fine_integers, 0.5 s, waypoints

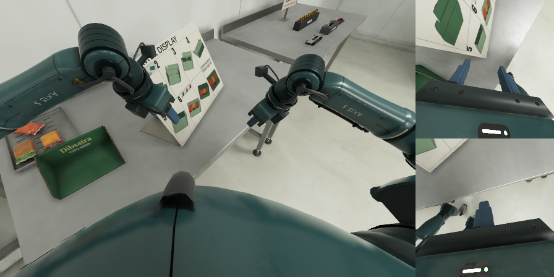R 431 -197 114, 31 22 -93, 58 -81 0, 0. L 435 63 177, 32 -22 -92, -58 -82 0, 62. Base. Head -8 52. Camera 101 -9 481, 61 -9 -79, -14 -99 0
43071,-19676,11427,-28342,-9115,-5532,0,43468,6253,17686,28295,-9024,5681,6245,0,0,0,-1405,9070

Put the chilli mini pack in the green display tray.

43261,-19779,11271,-28329,-9102,-5490,84,43669,6129,17557,28307,-9030,5624,6245,6541,-544,-1976,-1408,9074
